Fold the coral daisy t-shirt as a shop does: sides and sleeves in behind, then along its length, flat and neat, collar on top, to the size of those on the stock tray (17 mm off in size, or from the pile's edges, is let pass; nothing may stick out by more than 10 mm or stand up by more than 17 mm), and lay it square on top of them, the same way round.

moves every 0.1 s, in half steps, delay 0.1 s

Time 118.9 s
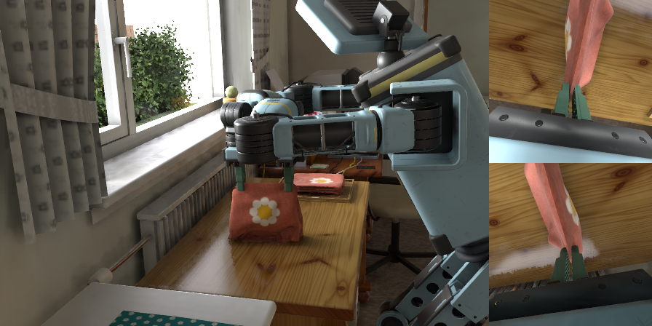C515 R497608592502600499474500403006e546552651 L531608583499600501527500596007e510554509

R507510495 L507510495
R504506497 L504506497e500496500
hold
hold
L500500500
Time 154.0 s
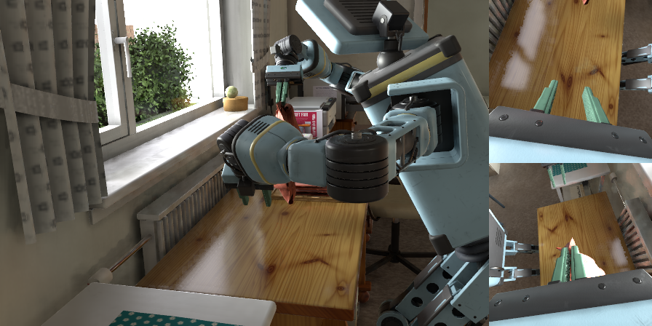C515 R529552629482574435404500527005e594544707 L508599530515582555596500474045e547552439

R507552529515500496500 L500540496475500507500
R505552525515500496500 L500540496475500507500
R502550502516500498500 L501538494477500507500
R498550482516500498500 L500534496479500506500e478498517
R498550470517500496500e469496486 L502532496479500506500
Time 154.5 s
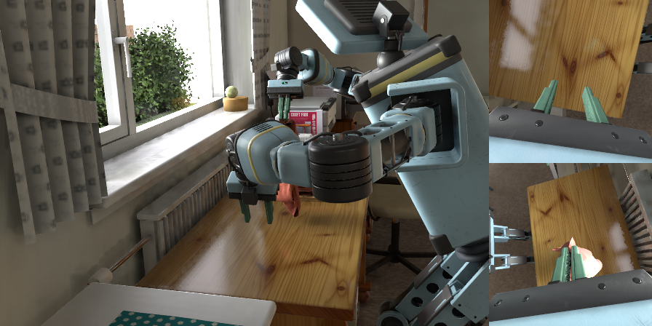C515 R531566635485583446404500527005e596547708 L509609529509594534596500474045e541554444

R496550469515500496500 L500530496481500506500
R496548469515500496500 L500526496483500504500
R498550470515500496500 L500522496486500502500
R496548469514500498500
R496550469514500498500 L500504500498500502500
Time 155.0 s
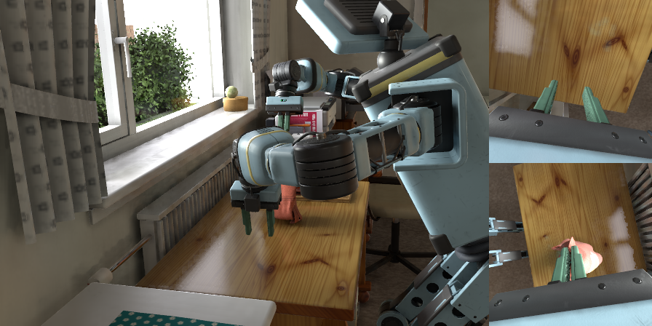C515 R529580627489590458404500526005e587548704 L509617528505598518596500473045e536554448

R498548470517500496500 L500500500
R498550470517500496500
R496550469515500496500e459502471
R496548469515500496500
R496544469512500497500
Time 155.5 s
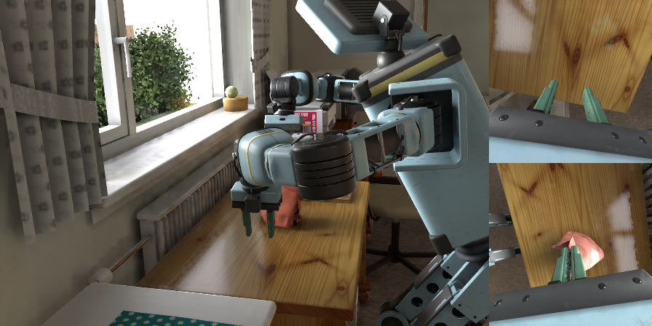C515 R528594618492596471404500527005e576550697 L509617528504598517596501473045e536554448

R498544468510500499500
R498544468510500499500
R496542467510500497500
R496542467508500497500
R498542468508500497500
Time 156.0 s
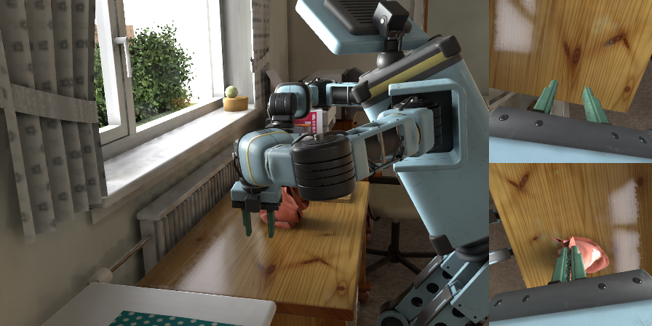C515 R527605609495598482404500527005e566553687 L509617528504598517596501473045e536554448

R496542467510500499500
R496542467510500499500
R496542467510500497500e471510456
R496542467510500497500e473510456
R496542467508500499500e475514455
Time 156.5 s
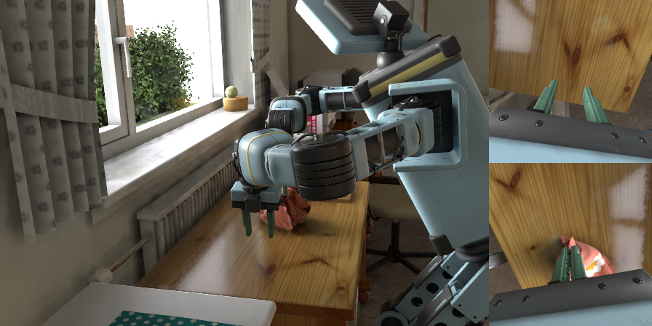C515 R526617601498600491404500527005e557557676 L509617528504598517596501473045e536554448

R498542468508500499500
R496542467508500497500
R496542465508500497500
R496536465506500499500
R496530467
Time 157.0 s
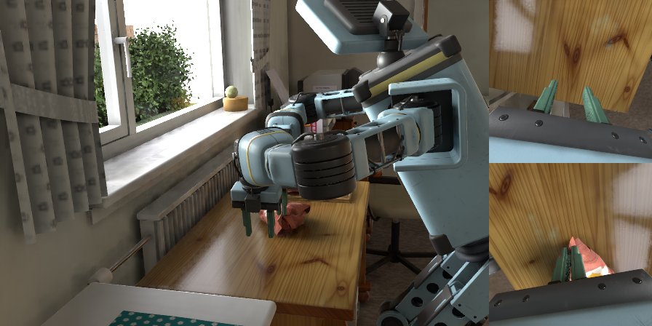C515 R525629592500600499404501527005e551562663 L509617528504598517596501473045e536554448

R494528467
R494528465
R494528465
R492528465
R494528465
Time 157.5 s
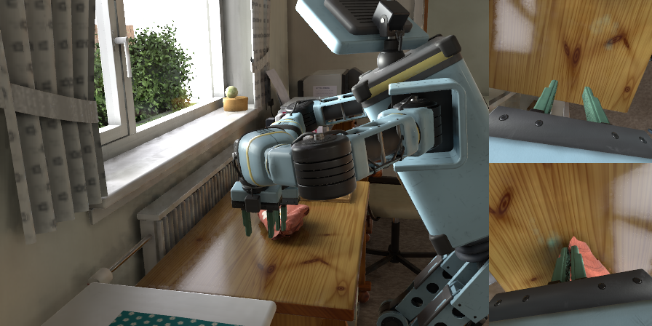C515 R523637582500600500404500527005e548567653 L509617528504598517596501473045e536554448

R494528467
R495522475
R496518485
R497514490
R497512490e497500488
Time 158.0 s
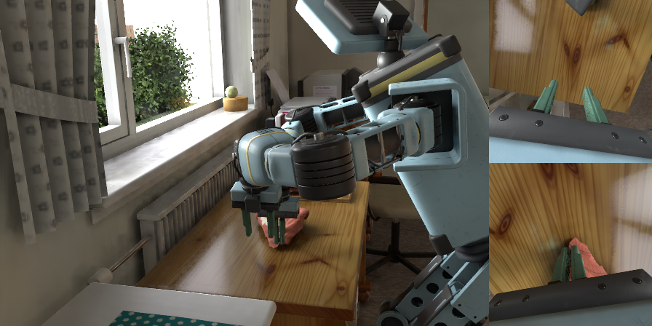C515 R522643575500600500404500527005e547572645 L509617528504598517596501473045e536554448

R499508492
hold
hold
hold
hold
R500500500500500500514
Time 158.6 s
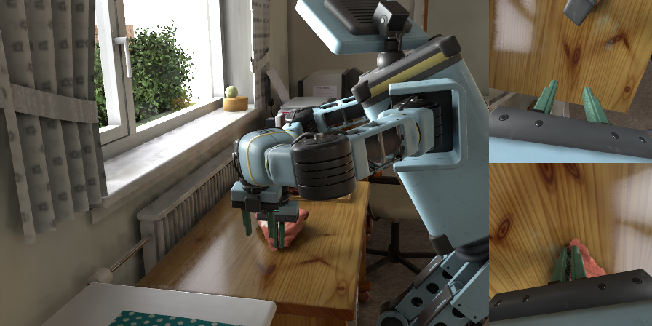C515 R521645574500600500404500527005e547572644 L509617528504598517596501473045e536554448

R500500500500500502521
R500498500
R500496500500500500519
R498494498
R497492496500500500507
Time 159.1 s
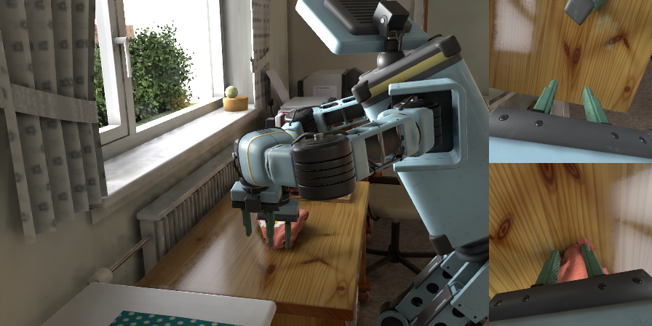C515 R521644574500600500404500527038e547571644 L509617528504598517596501473045e536554448

R495488493
R495486491
R495488489
R495492491
R497496494
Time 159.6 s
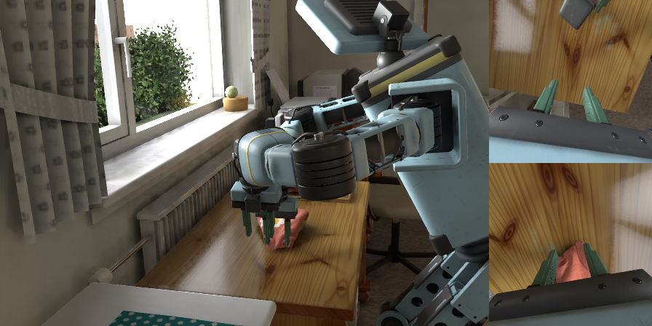C515 R520641571500600500404500527045e546570642 L509617528504598517596501473045e536554448

R498498498
hold
hold
R494508501500500500489
R488514503500500498482
R488518503
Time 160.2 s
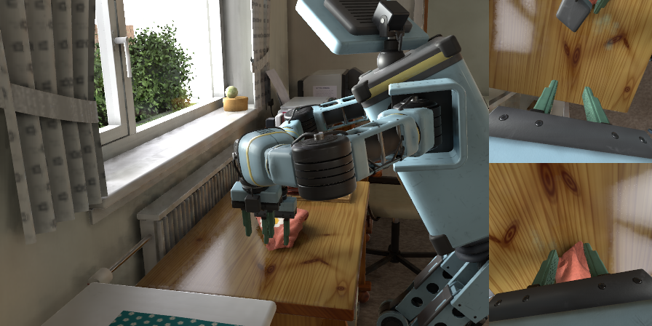C515 R519642571500600500404500527043e546570641 L509617528504598517596501473045e536554448

R490516501500500500500
R494514501
R498512500
R500508500
R500506500
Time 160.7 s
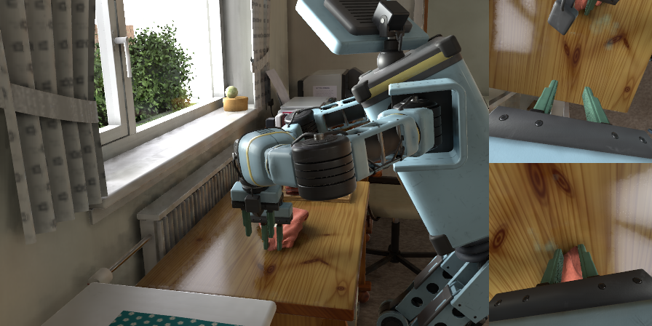C515 R517646572500600500404500527027e547572640 L509617528504598517596501473045e536554448

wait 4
R500502500
R500504500
R500506500
hold
hold
R500504500500500500495
hold
R500506500
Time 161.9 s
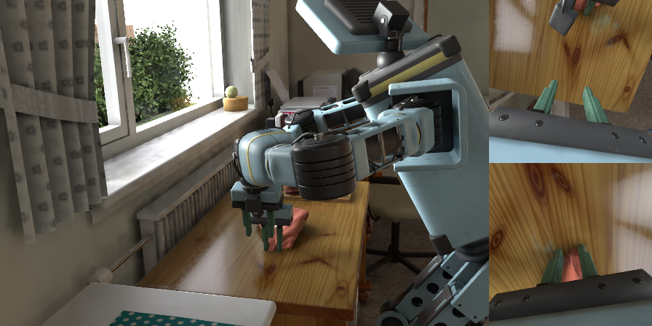C515 R517646572500600500404500527027e547573640 L509617528504598517596501473045e536554448

hold
R500506500500500500497
hold
R500504500500500500496
hold
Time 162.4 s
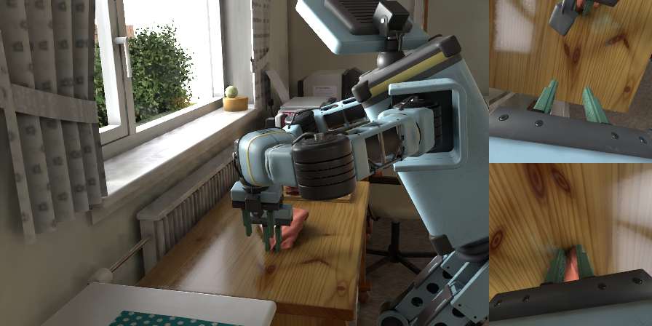C515 R517646572500600500404500527020e547573640 L509617528504598517596501473045e536554448

R500506500500500500496
hold
R500506500498500500497
hold
R500504500500500500497
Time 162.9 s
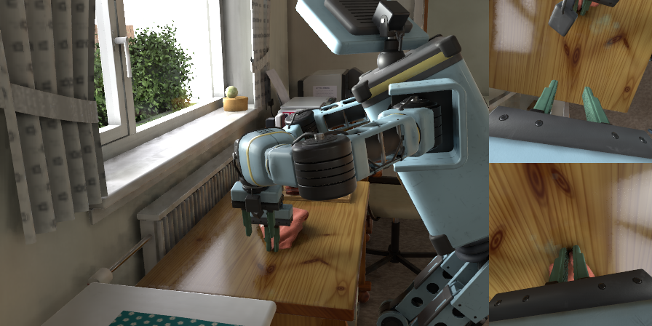C515 R517646572500600500404500527010e547573640 L509617528504598517596501473045e536554448

hold
R500506500500500500497
hold
hold
hold
hold
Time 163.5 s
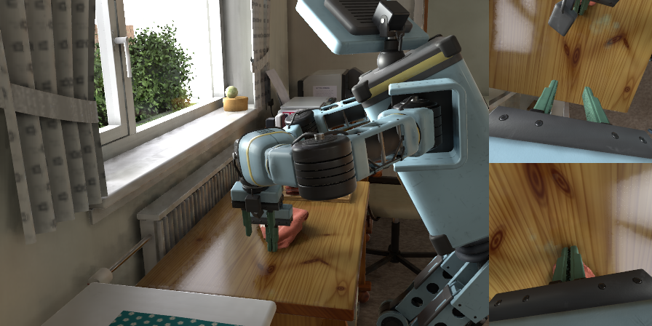C515 R517646572500600500404500527003e547573640 L509617528504598517596501473045e536554448

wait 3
R502484502498500500500
R502468502494500499500
R502460504492500501500
R503456506492498501500
R507442513486500502500
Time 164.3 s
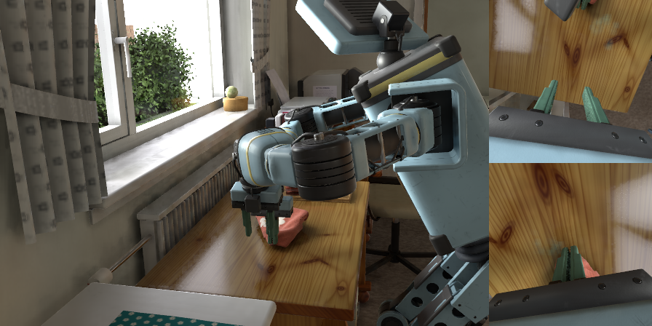C515 R517640572499600496404500527003e547571643 L509617528504598517596501473045e536554448

R510432521479500504500
R509428527475500505500e517474579
R509426527475500507500
R511426527475500505500
R511426527475500505500
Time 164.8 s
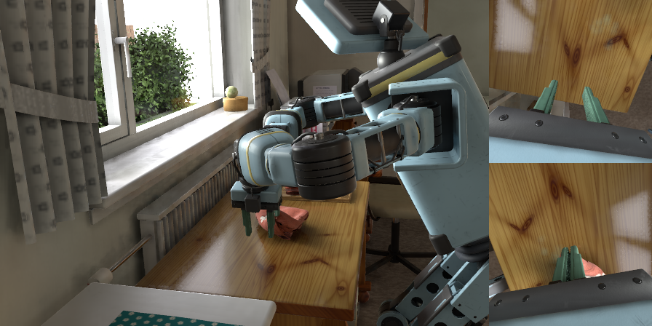C515 R519621578493597476404500526003e550565661 L509617528504598517596501473045e536554448

R509424527475500505500
R511426527475500505500
R513424530475500505500e537482563
R514422534477500505500
R514420536477500505500
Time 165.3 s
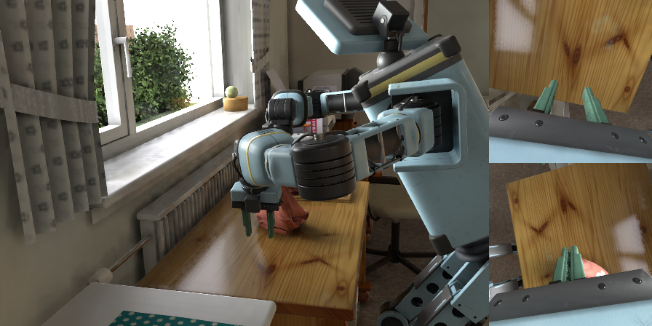C515 R523600586488588455404500527003e560561679 L509617528504598517596501473045e536554448

R516420538477500505500
R516420538477500505500
R516420536477500505500
R514420536477498505500
R514426534479498504500e546486538
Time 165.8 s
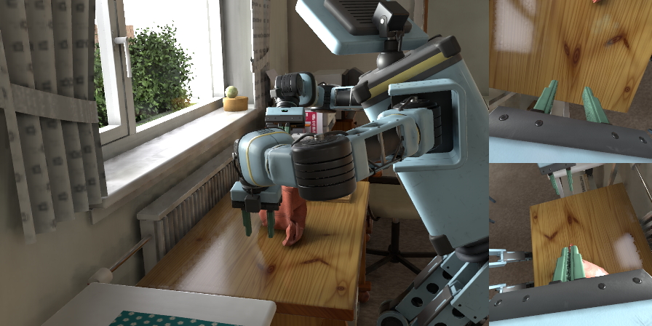C515 R527578596483576438404500527003e572558693 L509617528504598517596501473045e536554448

R510454521488500503500
R503484506
hold
R498500500
hold
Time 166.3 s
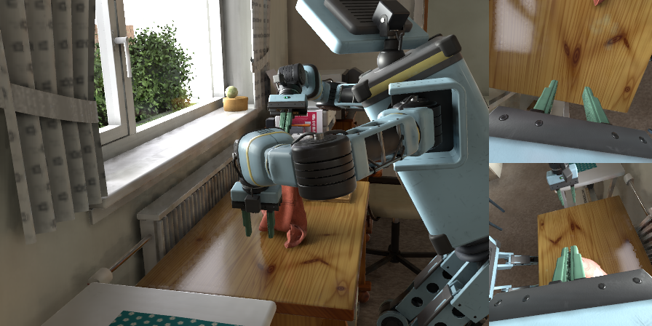C515 R529570600482571432404500526003e579556698 L509617528504598517596501473045e536554448

hold
hold
hold
hold
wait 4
R500464502492500501500 L502500504498500500463
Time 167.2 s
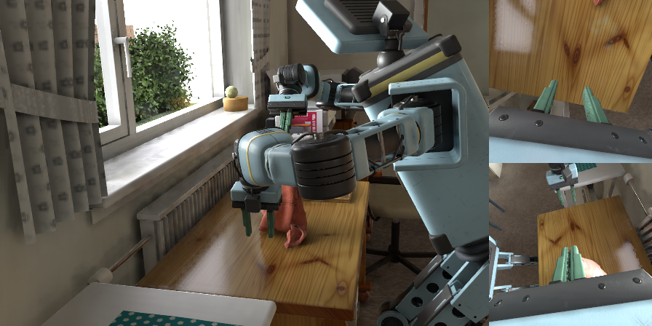C515 R528570600482571432404500526003e579556698 L509617528504598517596501473045e536554448

R498428504486500502500 L503498506494500501468
R497412506485500504500 L503496508492500501500
R497414506485500504500 L503496510494500501490
R498412504485500504500 L503496510494500501500
R498414504485500504500e498476500 L503496508494500503506
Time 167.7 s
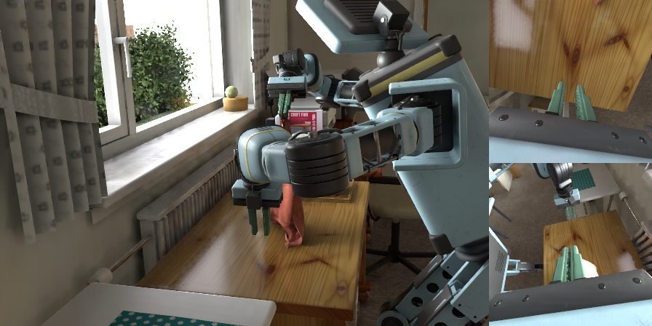C515 R528553601480563425404500526003e579552699 L509617530504599513596500473020e533554451

R498424504488500503500e498476500 L503496508494500503500
R498432504490500503500e498474498 L503496508494500501507
R498436504492500503500e495478495 L503496510494500501500
R498436504492500503500e493478493 L503498508492500501506
R496438503492500501500 L503498508492500501500
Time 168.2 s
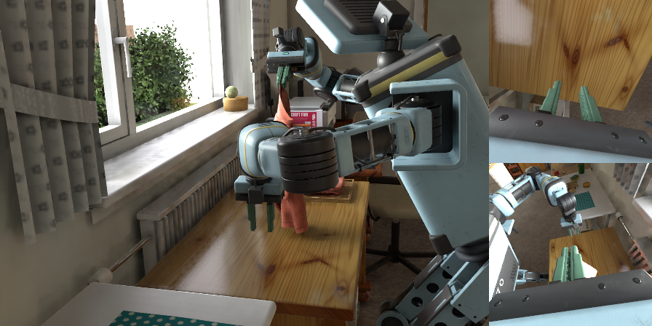C515 R528533603478554419404500526003e578546698 L510615532501600507596501473033e529553455

R498434504492500503500 L501494510494500501507
R498438504492500503500 L503496510494500501500
R498442502492500501500 L503498508494500501500
R498464500
R500486500 L500500502
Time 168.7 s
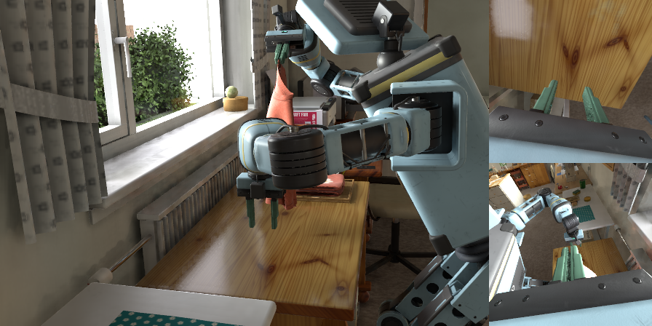C515 R527516604477547415403500526003e575540696 L511615535500600500596500473046e525553460

hold
hold
hold
hold
hold
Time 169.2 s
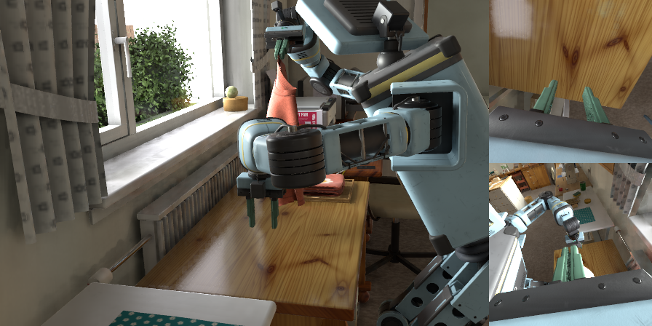C515 R527514604477547415404500526003e575540695 L511615535500600500596500473046e525553460

hold
hold
hold
hold
hold
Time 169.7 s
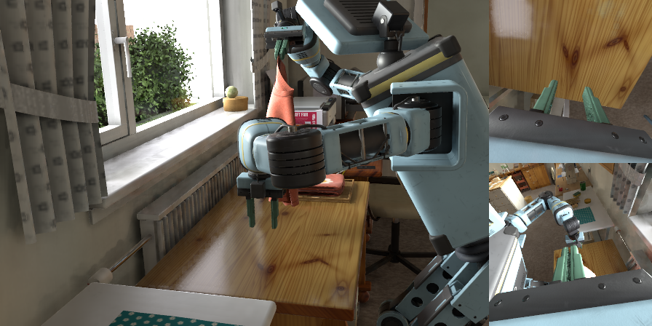C515 R527514604477547415404500526003e575540695 L511615535500600500596500473046e525553460

R500522502 L502498502500500500464
R502544504500502502500e516526516 L503498506500500500473
R503554506e524528521 L505498509
R503552508 L505496509
R502552516 L505498509500500500508
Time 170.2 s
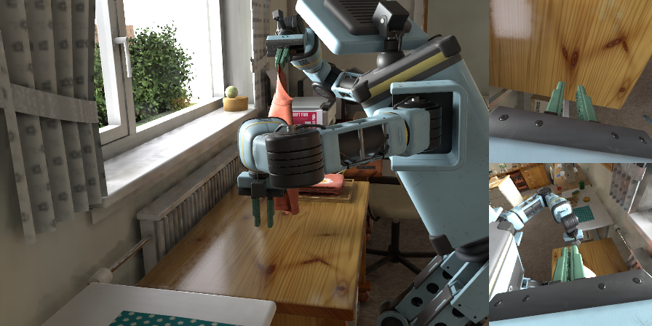C515 R527522604476547415404500527003e578544698 L511614536500600500596500473019e525552461

R505550529 L505498509500500500517
R506548535 L505498509
R506550535 L505496509500500500509
R504550535 L505496509
R504550535 L505498511
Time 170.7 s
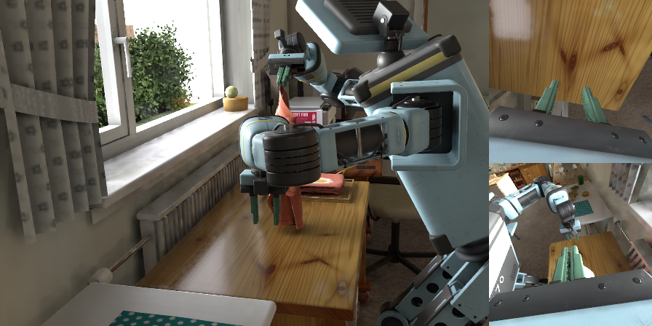C515 R528536611476547415404499527003e586553703 L513613539500600500596500473045e523552463

R505550541e544522519 L510496521
R508552549e552518520 L515494530
R508552553502500498500 L518492536
R508552551 L518494538
R506552551 L518494536
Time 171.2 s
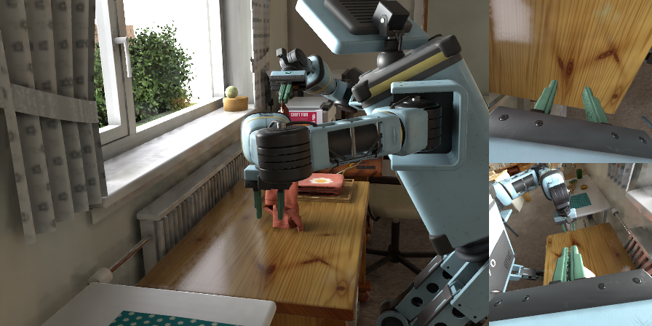C515 R530550623476548415404500527003e599560708 L516612545500600500596500473045e520552468

R506550551502500500500 L518494536
R508550551504500498500 L518492538
R508552551 L518492538498500500500e481490542
R508550549504500498500 L518492536
R508548547 L518494536
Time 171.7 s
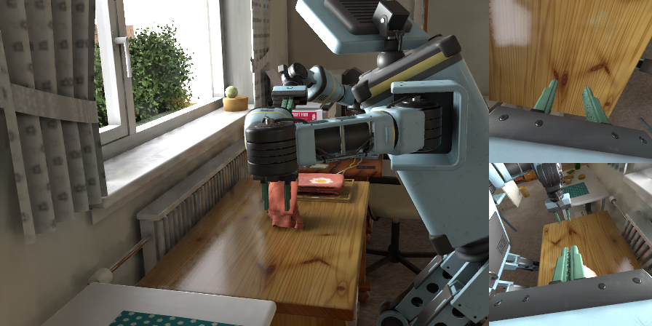C515 R532564637476550417404500527003e612563711 L521610555500600500596500473045e515551479

R509546543504500498500 L518494536
R509546543504500498500e534490506 L518494536
R509546545506500499500e528494503 L518492536
R509546545e528494503 L518492538
R509546545504500498500e526496503 L518492538
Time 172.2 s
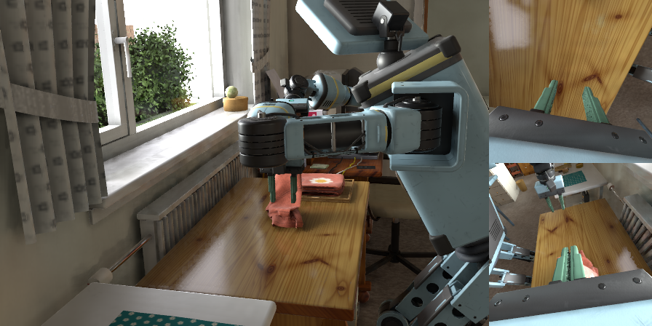C515 R535576649477553419404500527003e621563713 L526608565500600499596500473045e512550490

R507542543504500498500 L516494534
R505526527 L510496521
hold
R500500500502500500500
R498500498
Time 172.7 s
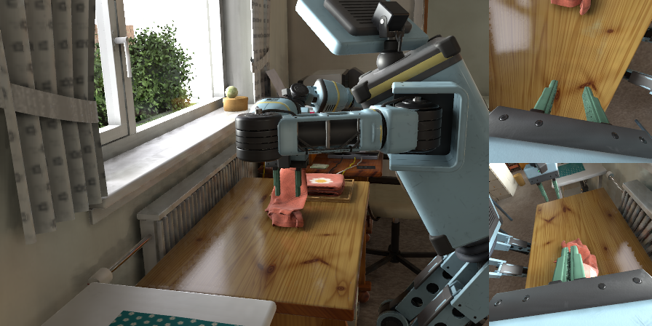C515 R537585658478555420404500527003e625563713 L529607572500600499596500473045e510550498

hold
R500500500
hold
hold
hold
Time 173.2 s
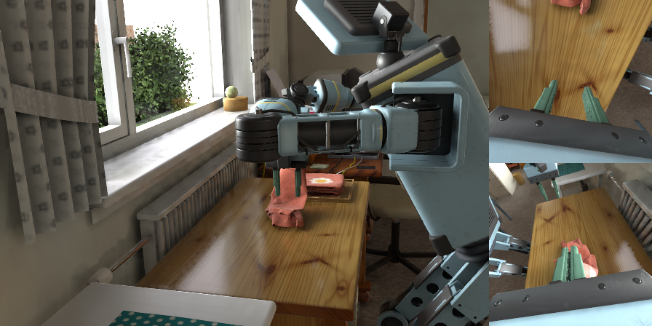C515 R537585658477556420404500527003e625563713 L529607572500600500596500473045e510550498

hold
hold
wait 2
L505514523500500500469
L509526543500500500484
L512532554
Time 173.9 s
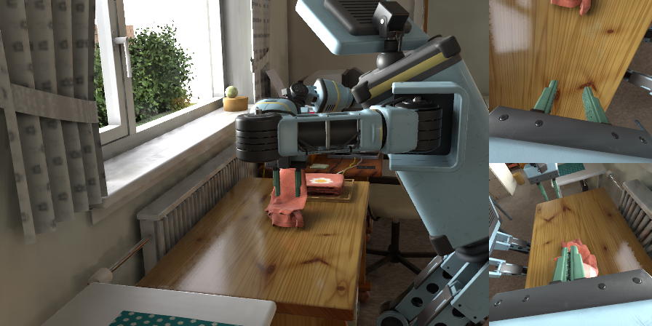C515 R537585657478556420404500527003e625563713 L529608573500600500596500473039e510551499

L512532554502500500514
L512532552e502514555
L512532550500500502514
L510532552
L512534552502500500515
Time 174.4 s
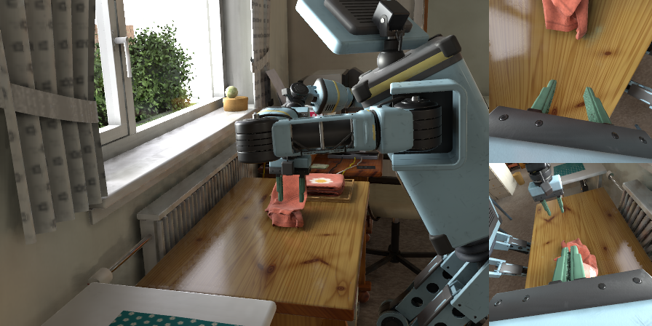C515 R537585658477556420404500527003e625562713 L532617587500600500596500473055e510555515

L512532552
L510528548
L506518531
L503506512
hold
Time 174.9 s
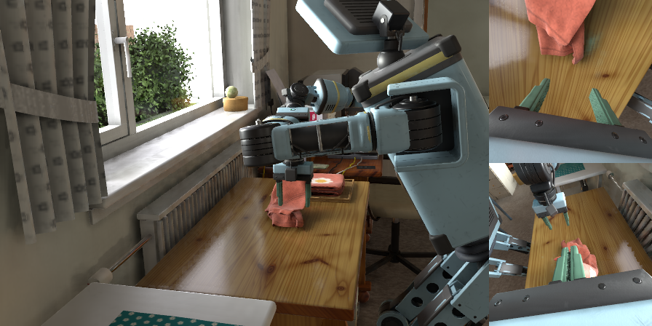C515 R537585658478556420404500527003e625562713 L535624600500600500596500473070e512561527

hold
hold
hold
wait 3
L505510511500500500460
L510522521500500500463
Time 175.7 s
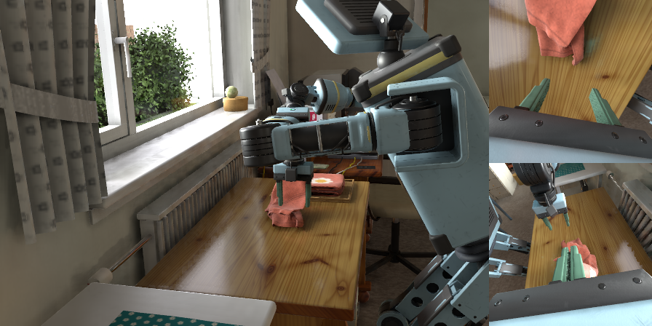C515 R537585658478556420404500527003e625562713 L535624600500600501596501473070e512561527

L513528526
L511528525500500500496
L511528525
L509524523e509508527
L506514517500500500500
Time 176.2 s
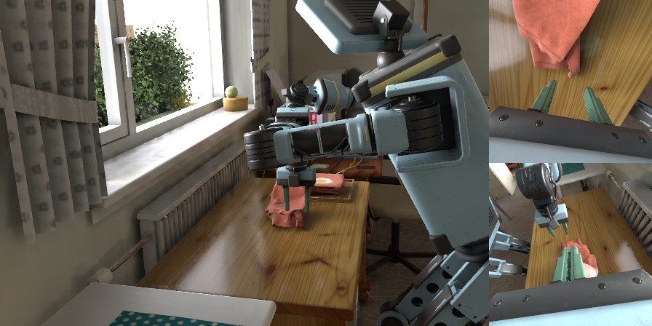C515 R537585658478556420404500527003e625562713 L538631606500600500596500473050e515565534

hold
L500500500
hold
hold
L496502500510500497465
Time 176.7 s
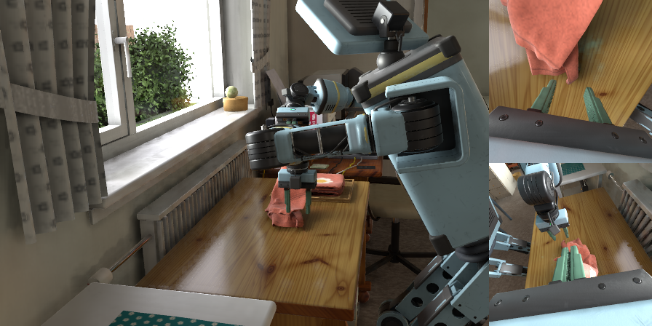C515 R537585658478556420404500527003e625562713 L539633608500600500596500473050e515565536

L492504499523500493480
L488506497527500491500
L488506497527500493513
L490504499527500493500
L490504499527500493517
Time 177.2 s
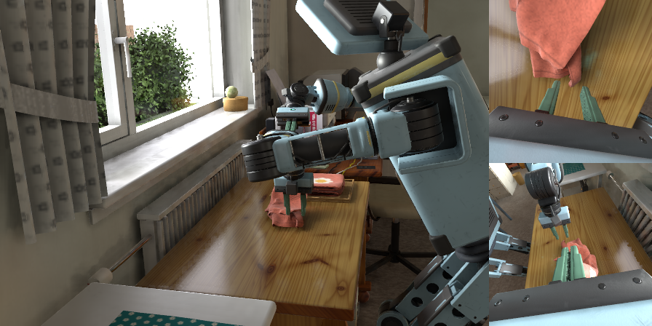C515 R537585658477556420404500527003e625562713 L537634608505598518596500473043e513570525

L488506499527500493500
L488506499527500491517
L488506499527500491500
L490506497527498493516
L490504499527498493500e510522447
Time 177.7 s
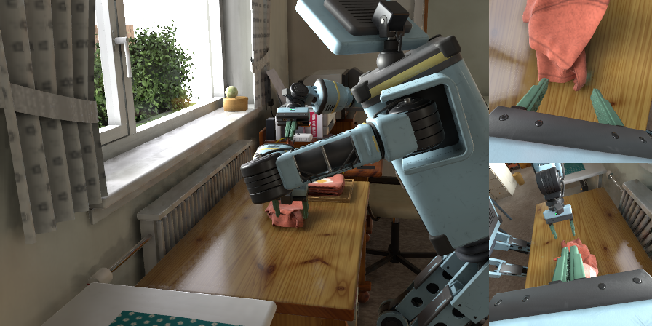C515 R537585658477556420404500527003e625562713 L534636607512590542596500473075e514577510

L490504499527500493500e512518453
L492504499517500496500
hold
hold
hold
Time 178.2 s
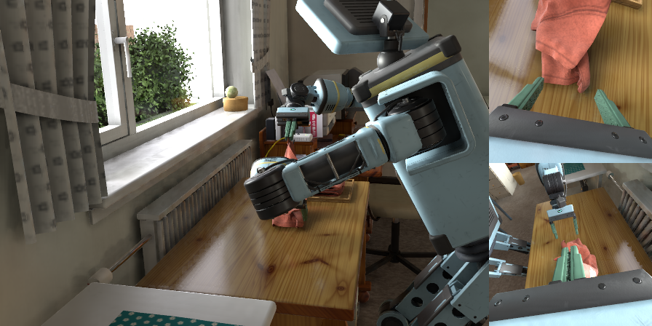C515 R537585658477556420404500527003e625562713 L532637607515581557597500474090e516581500

hold
L514502500492500503460
L528504501481502504466
L534504504477502505500
L530508504477500507480
